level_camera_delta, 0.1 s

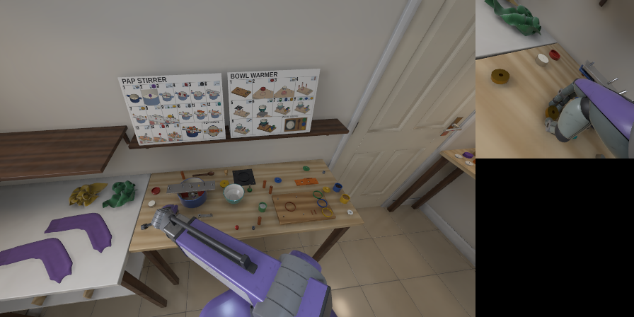R -349 878 467, -1 100 0, -28 0 96, 22, tips 15 31 121, 24 68 123, 7 68 122, -8 30 72, -16 31 63. Base. Camera 892, 0 69 73, 100 0 0

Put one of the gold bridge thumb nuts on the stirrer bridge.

R500500500500500500485t501506498i499496499m500497499r500499496l500499496 B500500500
